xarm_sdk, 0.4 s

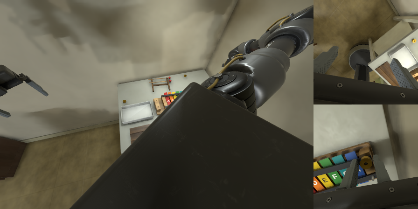R 107 -779 79, 0 0 -100, -67 -74 0, 31. L 589 102 373, 0 0 -100, 0 -100 0, 110. Base. Head -49 57. Camera 96 -53 686, 36 -41 -84, -75 -66 0
right.set_servo_cartesian([106.9, -779.1, 78.9, -180.0, 0.0, -41.9])
right.set_gripper_position(240)
left.set_servo_cartesian([589.4, 101.7, 373.4, -180.0, 0.0, 0.0])
left.set_gripper_position(850)
base.move(0.0, 0.0, 0.0)
head.move(-48.8, 57.3)

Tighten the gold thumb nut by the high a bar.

right.set_servo_cartesian([107.4, -779.1, 79.1, -179.9, 0.1, 10.5])
left.set_servo_cartesian([589.5, 101.5, 373.3, -180.0, 0.0, 0.0])
head.move(-48.6, 57.3)
